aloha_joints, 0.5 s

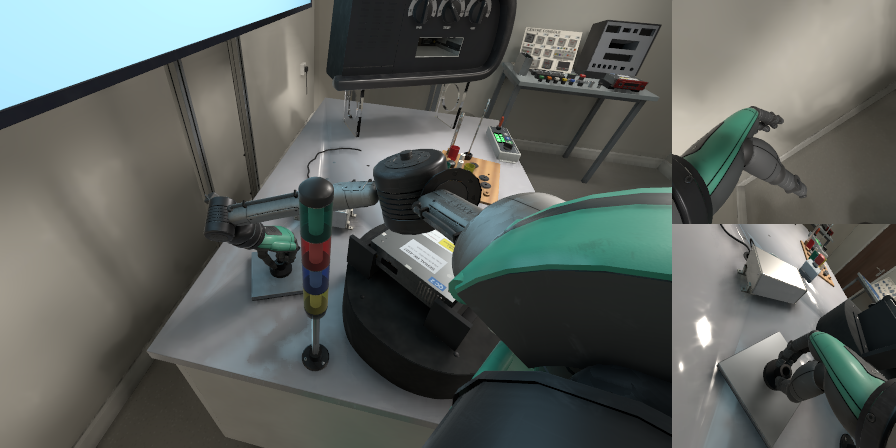R joints 75 36 -96 75 53 -97 138, 527 -295 801, -1 0 -100, -6 -100 0, 14, tips 12 34 123, 24 60 124, 7 66 125, -10 41 57, -22 41 52. L joints 16 46 -23 124 14 -96 68, 450 280 888, -1 0 -100, -82 -57 1, 96, tips 15 12 123, 21 -106 124, 4 -106 125, -13 -107 122, -28 -104 102. Torso joints 285. Base. Head -42 38. Camera 101 -58 1348, 53 -53 -66, -67 -74 6
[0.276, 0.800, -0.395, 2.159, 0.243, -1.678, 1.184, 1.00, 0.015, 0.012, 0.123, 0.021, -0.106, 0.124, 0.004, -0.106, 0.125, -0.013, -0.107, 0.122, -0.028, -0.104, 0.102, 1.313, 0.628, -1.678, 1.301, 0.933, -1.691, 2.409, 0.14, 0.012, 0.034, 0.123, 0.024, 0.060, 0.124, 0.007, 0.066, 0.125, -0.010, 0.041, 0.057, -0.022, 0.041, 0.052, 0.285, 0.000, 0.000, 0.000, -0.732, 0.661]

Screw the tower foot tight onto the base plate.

[0.272, 0.803, -0.392, 2.163, 0.244, -1.677, 1.185, 1.00, 0.015, 0.012, 0.123, 0.021, -0.106, 0.124, 0.004, -0.106, 0.125, -0.013, -0.107, 0.122, -0.028, -0.104, 0.102, 1.291, 0.569, -1.623, 1.184, 0.992, -1.763, 2.516, 0.00, 0.020, 0.070, 0.105, 0.020, 0.044, 0.118, 0.005, 0.042, 0.114, -0.010, 0.043, 0.056, -0.022, 0.042, 0.051, 0.285, 0.000, 0.000, 0.000, -0.732, 0.661]
